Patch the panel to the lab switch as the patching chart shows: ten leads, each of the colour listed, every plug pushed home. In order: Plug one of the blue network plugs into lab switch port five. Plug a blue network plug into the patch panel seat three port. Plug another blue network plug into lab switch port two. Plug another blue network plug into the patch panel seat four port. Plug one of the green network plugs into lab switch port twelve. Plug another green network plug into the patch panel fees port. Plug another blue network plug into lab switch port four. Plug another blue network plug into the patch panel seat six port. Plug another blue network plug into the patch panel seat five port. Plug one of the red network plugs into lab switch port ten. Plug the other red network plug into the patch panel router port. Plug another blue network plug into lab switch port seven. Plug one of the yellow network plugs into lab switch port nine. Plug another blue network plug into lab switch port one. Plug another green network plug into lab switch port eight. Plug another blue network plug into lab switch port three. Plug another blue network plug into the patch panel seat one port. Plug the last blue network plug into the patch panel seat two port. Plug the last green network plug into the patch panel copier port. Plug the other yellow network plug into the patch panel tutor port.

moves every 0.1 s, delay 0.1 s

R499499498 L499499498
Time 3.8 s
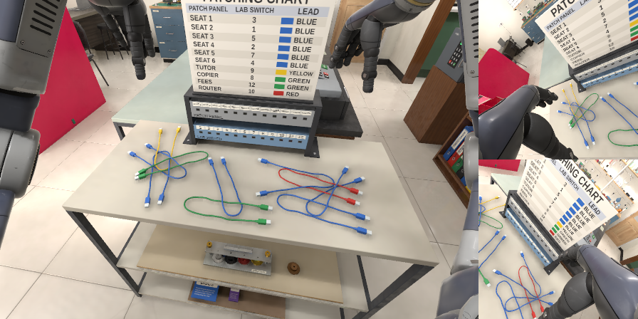C540 R555540361500600500482500598096t515488623i521606624m504606625r487607622l472604602e597552311 L458535362500600500518500402096t515512623i521394624m504394625r487393622l472396602e427543301 E490541

Lm500502500
R499499499 Li498500500m500519499r500511501l500502501
Li496500500m500544485r500542494l502524507
L499500499i495500500m501555462r502563467l506554496
Lm502541456r503551448l507561468
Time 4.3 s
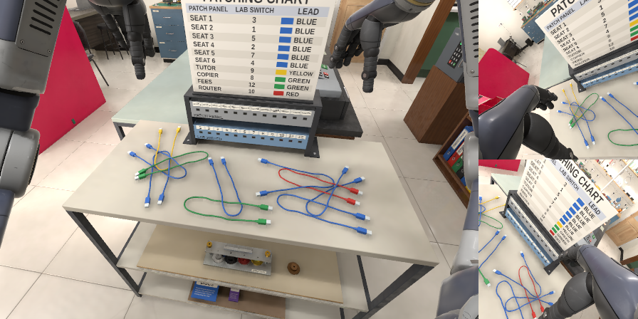C540 R555540361500600500482500598096t515488623i521606624m504606625r487607622l472604602e597552311 L458535362500600500518500402092t515512623i519394624m504417622r487410622l472403606e427543301 E490541

Li498500500m502517469r502523457l505538455
Lm501504488l501511465
Lm500501494l500500486
Lm500500496r500500498l501500497
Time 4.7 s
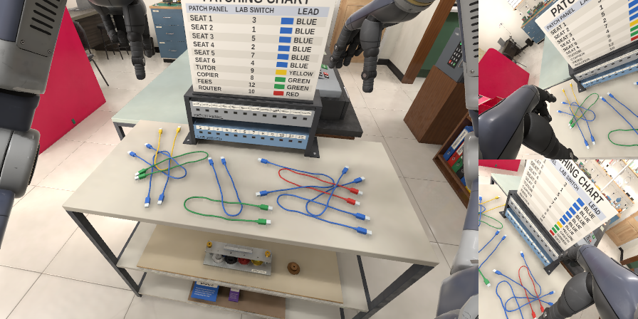C540 R555540361500600500482500598096t515488623i521606624m504606625r487607622l472604602e597552311 L458535362500600500518500402072t515512623i516395624m506456579r490461571l479462566e427543302 E490541

Lr500500498l501500498
L496502499r500500498
L490507501501498499500m500500499r500500498
L484511502501497499500l500500499e484509496
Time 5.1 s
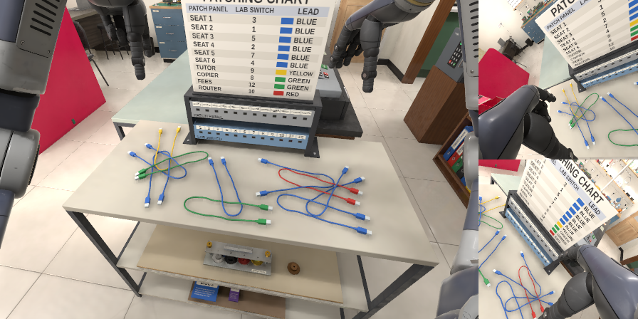C540 R555540361500600500482500598096t515488623i521606624m504606625r487607622l472604602e597552311 L458535362500600500518500402072t515512623i515394624m506456575r490461569l479462562e426544301 E490541

L478516503501496499500e480509495
L472521503501495499500r500499499l500499499e476515493
L468525501501495498500e472519490
L465529499501494497500r500499499e468521486
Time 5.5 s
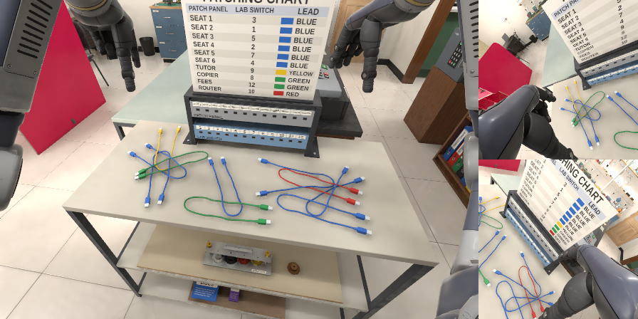C540 R555540361500600500482500598096t515488623i521606624m504606625r487607622l472604602e597552311 L448543364501600501524501403072t515512623i515394624m506456574r490461567l479462561e418549299 E490541

L462534496501493496500e464523481
L460538492501493495500e463528477
L459541487500493494500e463531470
L459544483500493493500e464531465
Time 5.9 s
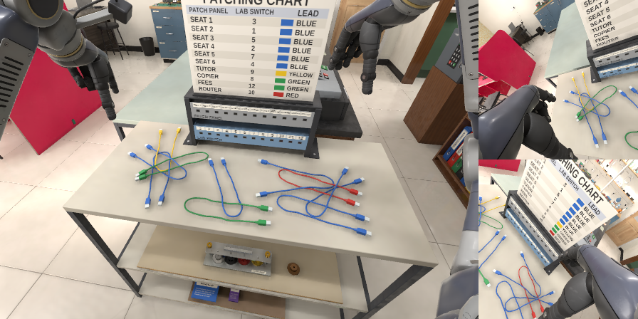C540 R555541361500600500482500598096t515488623i521606624m504606625r487607622l472604602e597552311 L433558363506600503534501406072t515512623i515394624m506456574r490460567l479461560e402560291 E490541

L459544479500493493500e465531458
L458545474500493493500e469532454
L458543471501492493500e474532450
L460542469502492494500e480531448
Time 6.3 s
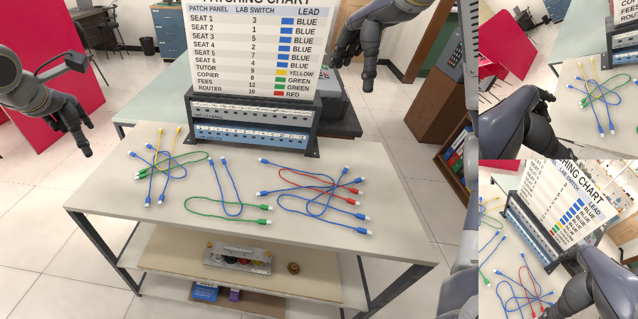C540 R555540361500600500482500598096t515488623i521606624m504606625r487607622l472604602e597552311 L415577355516599505544497410072t515512623i515394624m506456574r490460567l479461560e387573273 E490541

L464539467502493494500e487531448
L470536465503493494500e493530448
L477531465504493493500e498527449
L484527466504494493500e503525452
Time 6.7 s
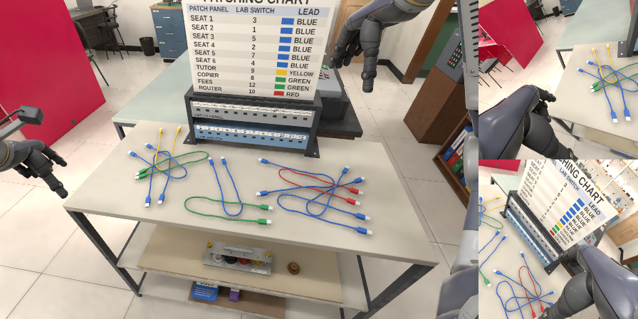C540 R555540361500600500482500598096t515488623i521606624m504606625r487607622l472604602e597552311 L399595341525596511554496416072t515512623i515394624m506456574r490460566l479461560e381587249 E490541

L489522469505494493500e508524456
L493518472506494493500e512522461
L496513475506495494500e513519464
L497509478506495495500e514517470
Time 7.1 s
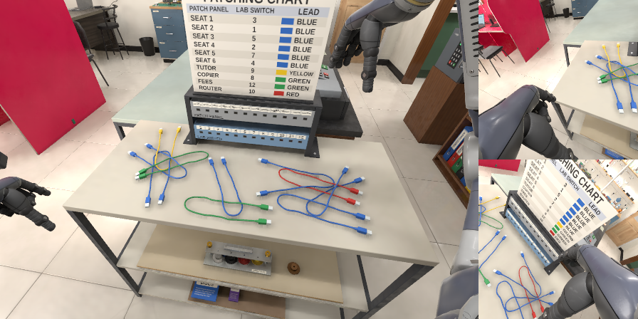C540 R555540361500600500482500598096t515488623i521606624m504606625r487607622l472604602e597552311 L394605328534592521561496421072t515512623i515394624m506456574r490460566l479461560e385598228 E490541

L498507482505495495500e514515475
L499505485505496496500e513512480
L500502488504497498500e512510485
L500501491503498498500e509507490
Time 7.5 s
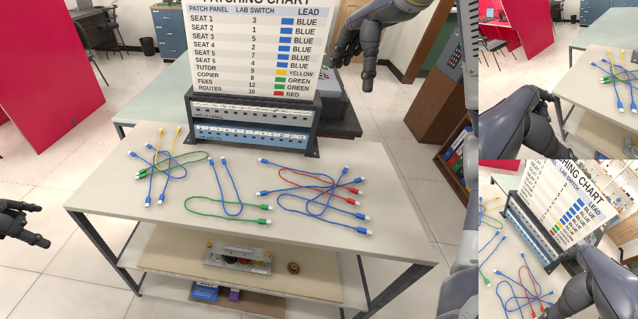C540 R555540361500600500482500598096t515488623i521606624m504606625r487607622l472604602e597552311 L393608320538587532566498425072t515512623i515394624m506456574r490460567l479461560e391605216 E490541

L500500494502499499500e506504493
Le502502497
hold
L500500499
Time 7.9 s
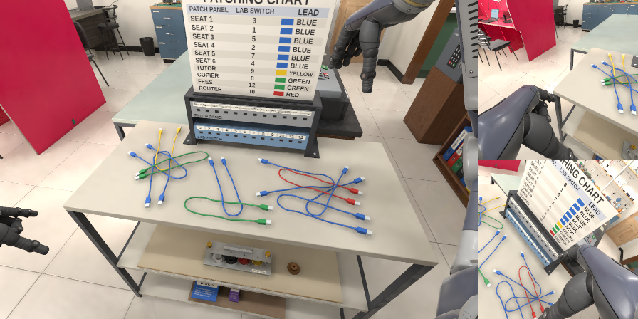C540 R555540362500600500482500598096t515488623i521606624m504606625r487607622l472604602e597552311 L393609318539585535568500426072t515512623i515394624m506456574r490460566l479461560e394608213 E490541

hold
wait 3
L501499498
hold
hold
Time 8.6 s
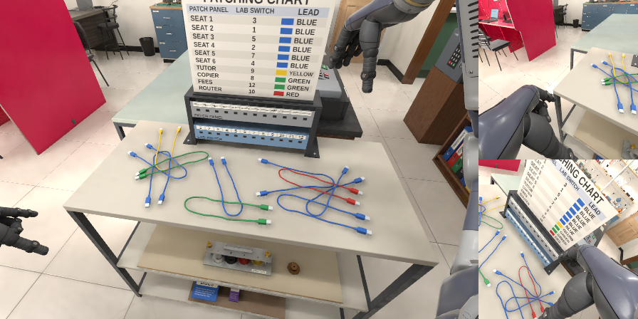C540 R555540361500600500482500598096t515488623i521606624m504606625r487607622l472604602e597552311 L393609318539585535568500426072t515512623i515394624m506456574r490460566l479461560e394608213 E490541

hold
Ri499500500m500496500
Ri497500500m500476497r500484501l500495502
Ri496500500m501450480r500456492l502471507
Ri495500500m502446456r502438465l506442491
Rm502466457r503453448l507442463
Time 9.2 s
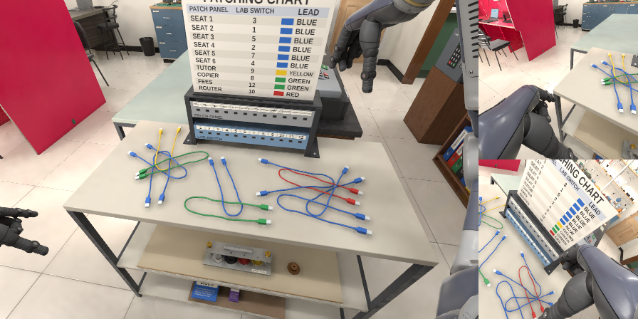C540 R555540361500600500482500598089t515488623i518605624m504578620r487586622l472594606e597552311 L393609318539585535568500426072t515512623i515394624m506456574r490460566l479461560e394608213 E490541

Rm501488474r502479458l505468455
Rl501493467
Rm500499495l500500490
Rr500500498l501500498
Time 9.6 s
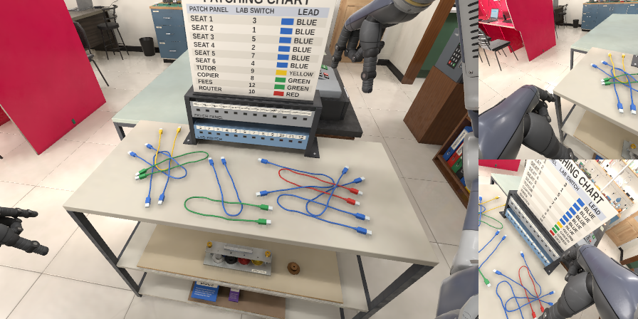C540 R555540361500600500482500598072t515488623i515605624m506544578r490539570l479538564e597552311 L393609318539585535568500426072t515512623i515394624m506456574r490460566l479461560e394608213 E490541

Rr500500498l501500498
R502502499l500501497
R507508502500503501500r500500498l500500498
R515518506500506501500r500501499l500500499e513513491
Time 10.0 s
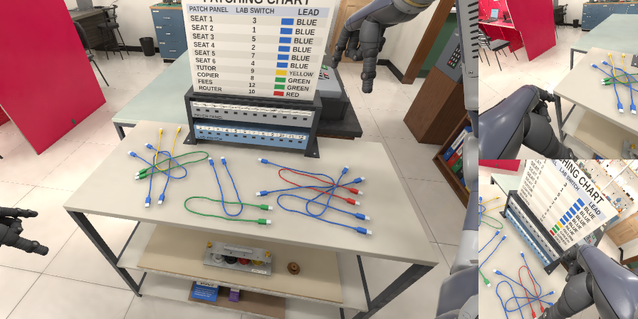C540 R555540362500600500482500598072t515488623i515605624m506544574r490539568l479539560e597552311 L393609318539585535568500426072t515512623i515394624m506456574r490460566l479461560e394608213 E490541

R522530508500508502500r500501499e520520485
R528540508500510503500e523528480
R533549506500512504500e525534474 L501499499
R535556503500514506500e525539468
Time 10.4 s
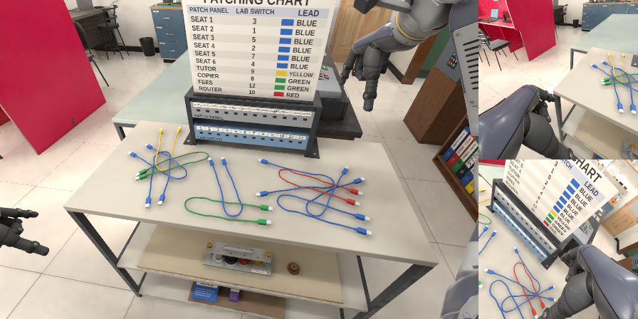C540 R564553365497600500493500600072t515488623i515605624m506544574r490540567l479539560e605561305 L393609318539585535568500426072t515512623i515394624m506456574r490460566l479461560e394608213 E490541

R533561497501514508500e524542460
R529564491501513509500e520544455
R522562486502512511500e514545451
R513557482502511513500e507544451
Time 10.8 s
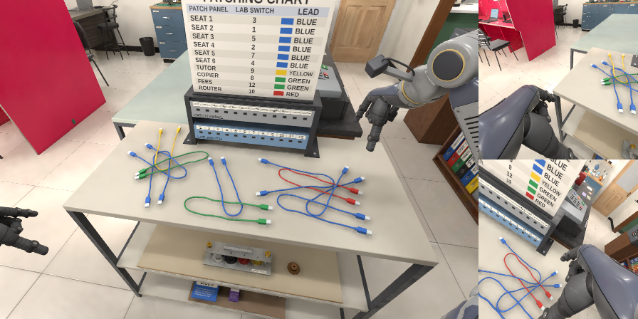C540 R578580365486599501514501599072t515488623i515605624m506544574r490540566l479539560e615579288 L393608318539585535568500426072t515512623i515394624m506456574r490460566l479461560e394607213 E490541

R504550480503509514500e500541452
R496541480504508514500e495537455
R491530481505507514500e491532461
R489521484505506513500e489526467
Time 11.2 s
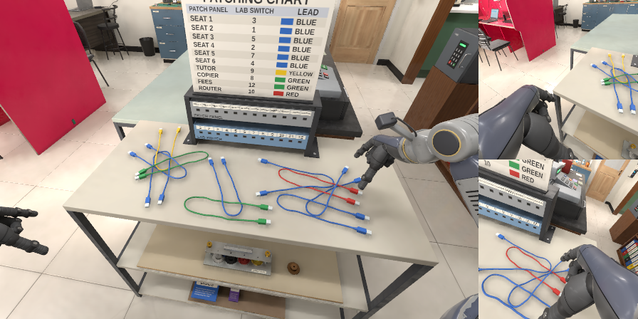C540 R580600358469595508527501596072t515488623i515605624m506544574r490540566l479539560e616597267 L393608318539585535568500426072t515512623i515394624m506456574r490460566l479461560e394608213 E490541

R489513488504505511500e489520475
R490507491503503509500e491514483
R494504495502502505500e494509490
R497502498501501502500
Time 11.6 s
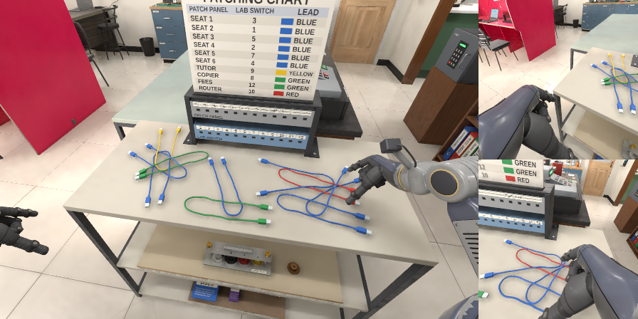C540 R574608352452586518535500594072t515488623i515605624m506544574r490540566l479539560e612607255 L393608318539585535568500426072t515512623i515394624m506456574r490460566l479461560e394607213 E490541

R500500499
hold
hold
hold
R500499499
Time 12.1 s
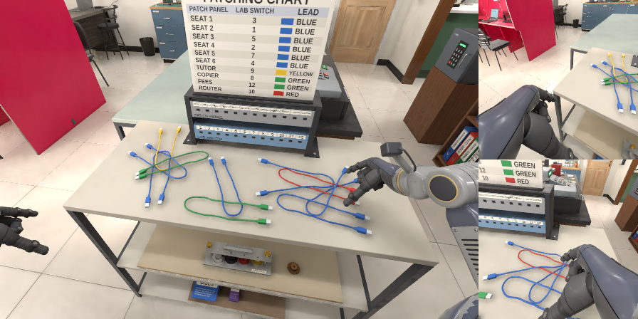C540 R573609352451585519536500593072t515488623i515605624m506544574r490540566l479539560e611608254 L393608318539585535568500426072t515512623i515394624m506456574r490460566l479461560e394608213 E490541

hold
R500498498
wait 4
R500498499 L500498499
R500493499e501493500 L500493499e500493499
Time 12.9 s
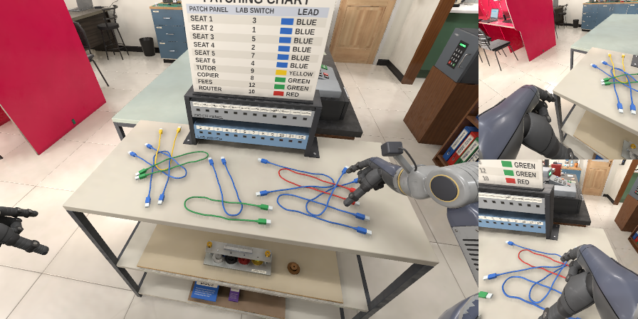C540 R573609352451585519536500593072t515488623i515605624m506544574r490540566l479539560e611608254 L393608318539585535568500426072t515512623i515394624m506456574r490460566l479461560e394608213 E490541

R500485499e500485500 L500485499e501485499
R500479499e500479500 L500478499e500479500
R500474499e502476502 L500474499e498477501
R500473499e503476503 L500474499e497477501
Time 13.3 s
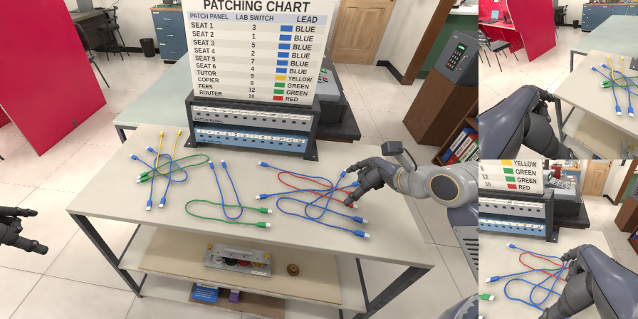C540 R573608352451585519536500593072t515488623i515605624m506544574r490540566l479539560e611607254 L393608318539585535568500426072t515512623i515394624m506456574r490460566l479461560e394607213 E490541

R500478499e501479501 L501478499e499479500
R500480499e500480500 L501479499e500480500
R501480499e499480500 L500480499e501480500
R501481499e499480499 L500481499e502481499
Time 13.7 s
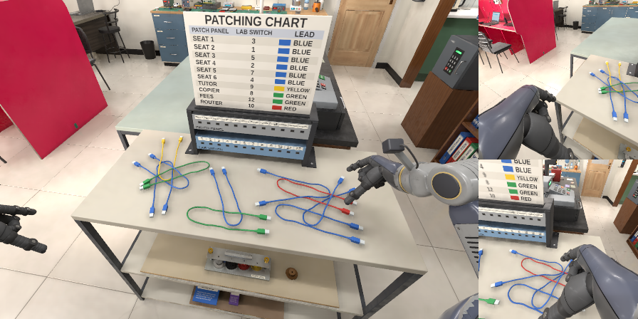C540 R573607352451585519536500593072t515488623i515605624m506544574r490540566l479539560e612607255 L393607318539585535568500426072t515512623i515394624m506456574r490460566l479461560e393606214 E490541

R500486499e497483497 L500486499e504483498
R500493499 L500493499e503491498
Le500498499
hold
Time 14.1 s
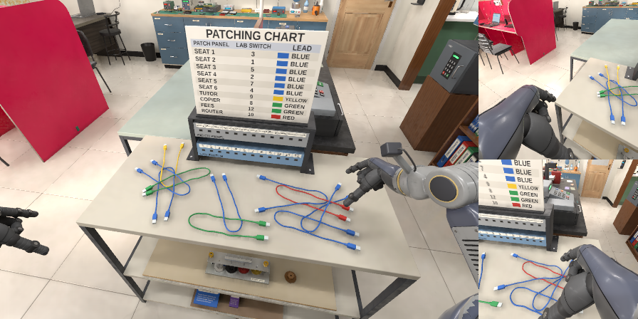C540 R573609352451585519536500593072t515488623i515605624m506544574r490540566l479539560e611608254 L393609318539585535568500426072t515512623i515394624m506456574r490460566l479461560e394608213 E490541

hold
hold
hold
hold
B502504498
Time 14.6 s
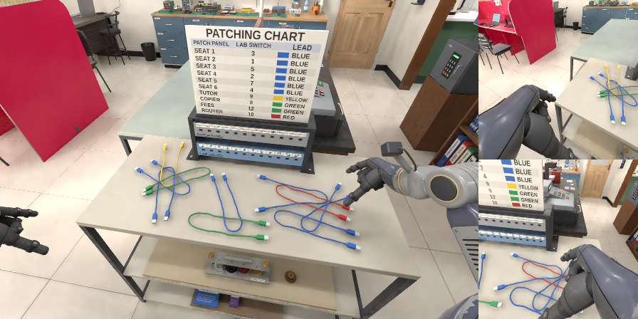C540 R573609352451585519536500593072t515488623i515605624m506544574r490540566l479539560e611608254 L393609318539585535568500426072t515512623i515394624m506456574r490460566l479461560e394607213 E490541

B506510494
B511519490
B516527486
B520534483
